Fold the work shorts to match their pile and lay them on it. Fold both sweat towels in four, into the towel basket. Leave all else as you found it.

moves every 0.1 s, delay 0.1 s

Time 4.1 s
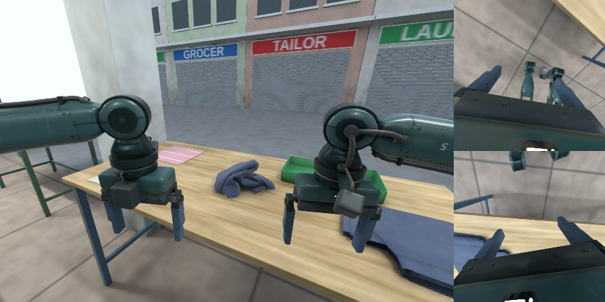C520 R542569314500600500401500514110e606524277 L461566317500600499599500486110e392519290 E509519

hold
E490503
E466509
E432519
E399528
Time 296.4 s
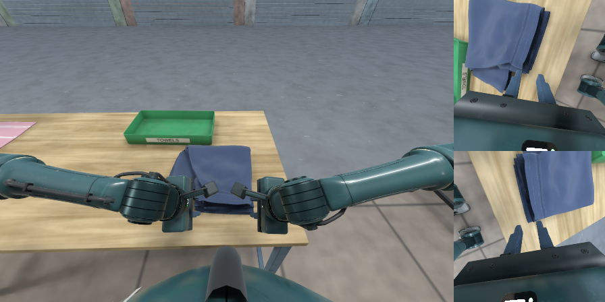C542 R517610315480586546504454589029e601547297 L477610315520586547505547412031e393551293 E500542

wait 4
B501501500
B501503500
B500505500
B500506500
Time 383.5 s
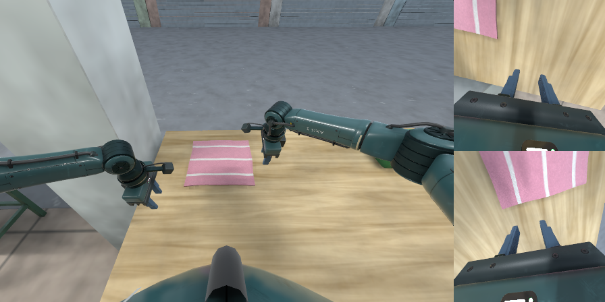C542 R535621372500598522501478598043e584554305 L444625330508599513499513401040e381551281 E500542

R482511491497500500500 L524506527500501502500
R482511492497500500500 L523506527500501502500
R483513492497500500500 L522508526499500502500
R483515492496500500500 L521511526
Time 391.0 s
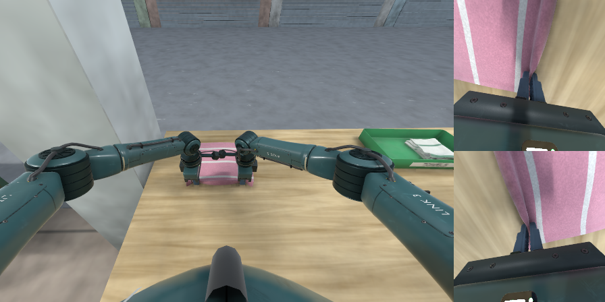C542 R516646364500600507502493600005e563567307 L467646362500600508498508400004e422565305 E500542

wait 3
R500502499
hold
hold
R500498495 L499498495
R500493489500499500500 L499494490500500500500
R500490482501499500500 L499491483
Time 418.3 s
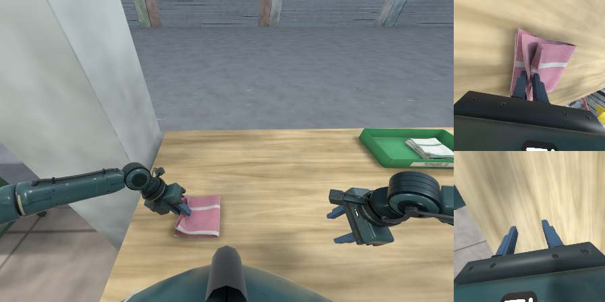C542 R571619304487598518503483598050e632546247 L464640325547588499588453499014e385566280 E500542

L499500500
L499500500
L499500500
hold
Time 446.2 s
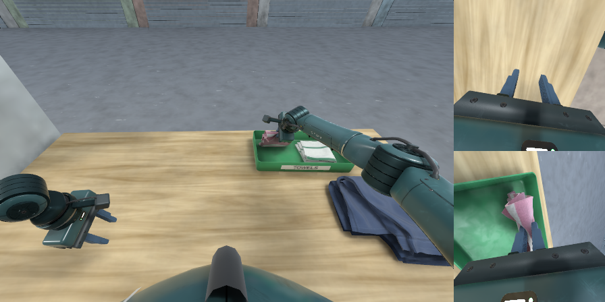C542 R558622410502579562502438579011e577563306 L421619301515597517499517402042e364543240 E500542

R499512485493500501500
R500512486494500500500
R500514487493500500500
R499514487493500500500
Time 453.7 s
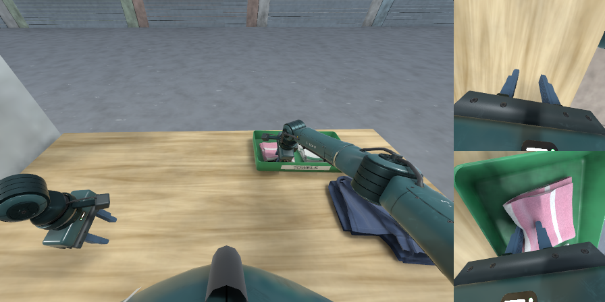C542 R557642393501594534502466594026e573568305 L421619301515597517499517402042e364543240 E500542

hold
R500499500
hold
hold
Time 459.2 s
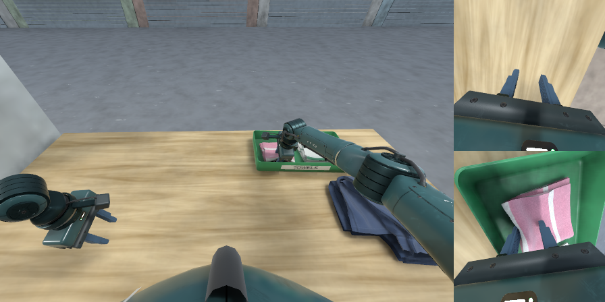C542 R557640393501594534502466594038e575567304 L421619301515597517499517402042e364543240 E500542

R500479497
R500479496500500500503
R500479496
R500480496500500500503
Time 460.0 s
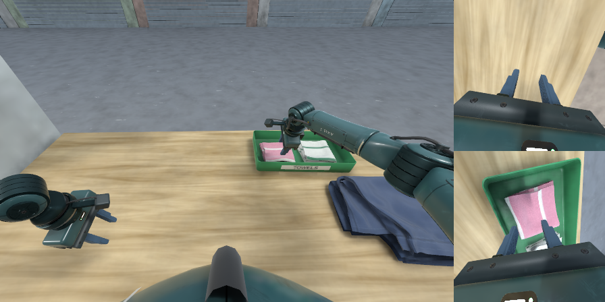C542 R557623390501594535502465594048e586560303 L421619301515597517499517402042e364543240 E500542

hold
R500498500500500500503
hold
R500500500
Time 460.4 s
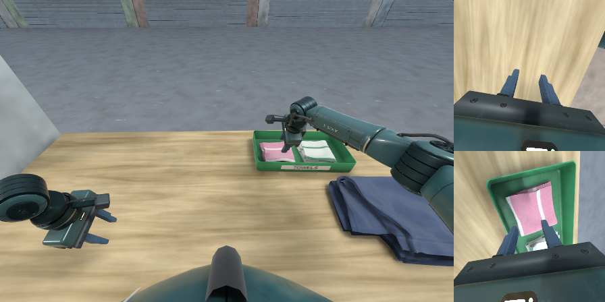C542 R557620390501594535502465594048e587559303 L421619301515597517499517402042e364543240 E500542

hold
R500501500500500500503
R500501500500500500503
hold
hold
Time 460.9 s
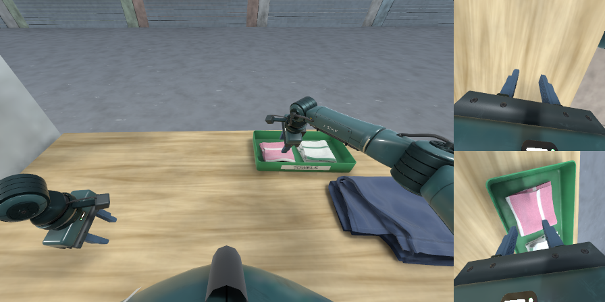C542 R557620390501594535502465594051e587559303 L421619301515597517499517402042e364543240 E500542

R500494494499500500500
R501487487499500500508
R502481479499500500500
R501479472498500500511
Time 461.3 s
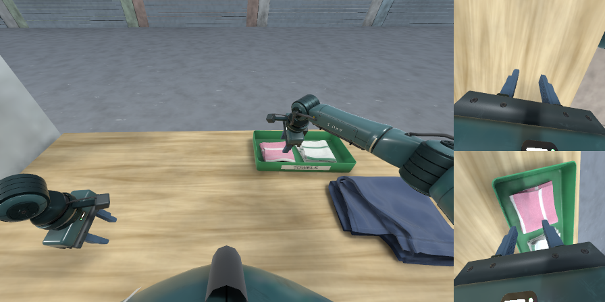C542 R557616386501594534502466594055e590558302 L421619301515597517499517402042e364543240 E500542

R501482468497500501500
R502488465497500501500
R503494461497500501500
R503498459497500501504
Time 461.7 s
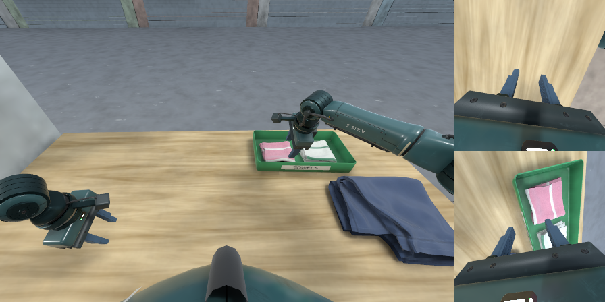C542 R558609372500595531502469595062e601555296 L421619301515597517499517402042e364543240 E500542

R503499458496500501500
R503499459496499501503
R503499459496499501500
R503500459497500502500
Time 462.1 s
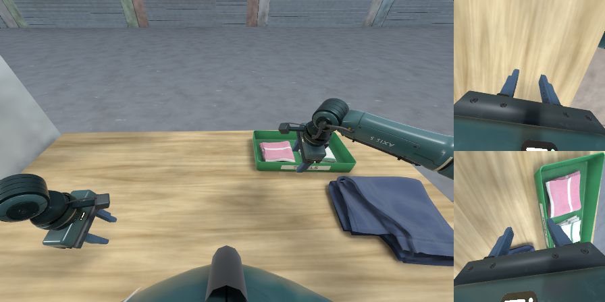C542 R559608355499596527502473596069e611554287 L421619301515597517499517402042e364543240 E500542

R504501459497500502500
R504501459497500501500
R505502459496500501500e516495478
R505503460497500501500e516493477
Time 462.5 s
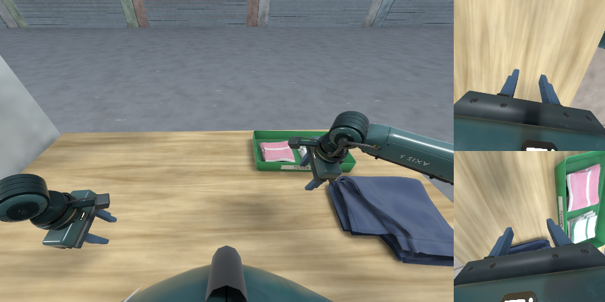C542 R561609338497597524502476597069e619554278 L421619301515597517499517402042e364543240 E500542

R505503460497500502500
R505503459497500502500
R505503459497499501500
R505503461497499501500
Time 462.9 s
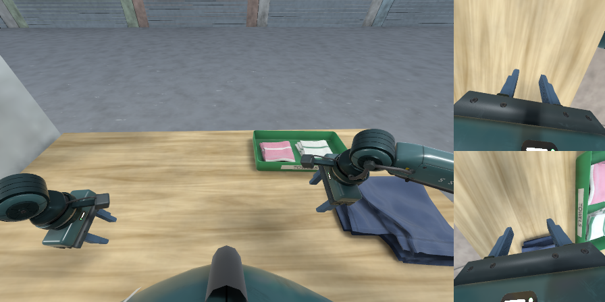C542 R563609321495598520503480598069e625551267 L421618301515597517499517402042e364543240 E500542

R504503469497500501500
R503502478
R501501488
hold
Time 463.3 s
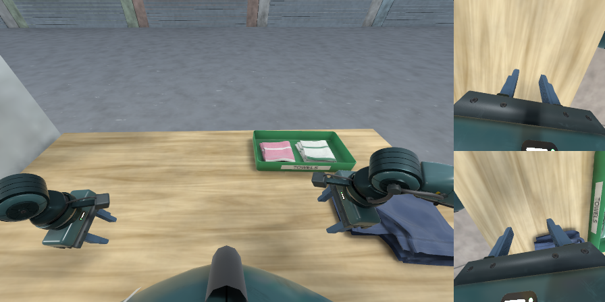C542 R564610309494598518503482598069e629549258 L421618301515597517499517402042e364543240 E500542

R500500499
hold
hold
hold
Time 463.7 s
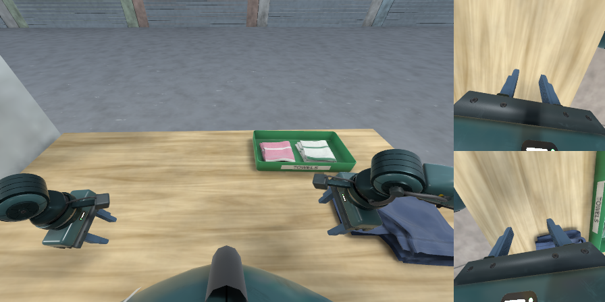C542 R564610308494598517503483598069e630549257 L421619301515597517499517402042e364543240 E500542

hold
hold
hold
hold
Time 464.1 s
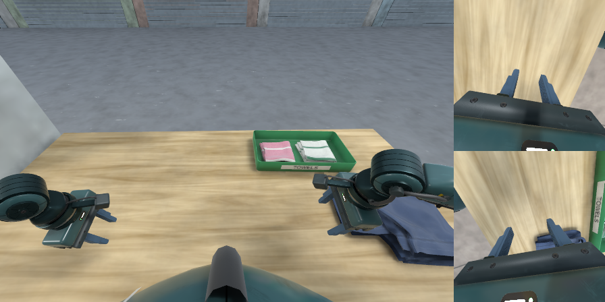C542 R564610308494598517503483598069e630549257 L421619301515597517499517402042e364543240 E500542

done
